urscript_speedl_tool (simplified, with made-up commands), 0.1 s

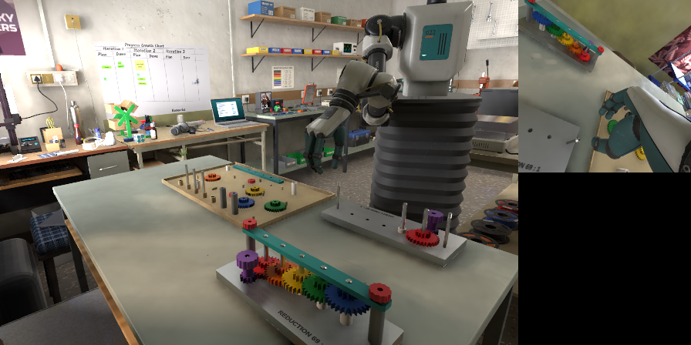R 154 207 706, 0 100 0, -85 0 -53, 38, tips 15 20 125, 23 73 125, 7 73 125, -10 40 66, -21 39 59. Base. Camera 1160, -1 30 95, 100 3 0

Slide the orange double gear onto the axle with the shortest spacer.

speedl(in_tool([-0.150, 0.035, 0.018, 0.00, 0.01, 0.19]), a=5)
rq_move(153)
set_thumb([0.000, 0.000, 0.000])
set_index([0.000, 0.000, 0.000])
set_middle([0.000, 0.000, 0.000])
set_ring([0.000, 0.000, 0.000])
set_little([0.000, 0.000, 0.000])
set_base([0.000, 0.000, 0.00])
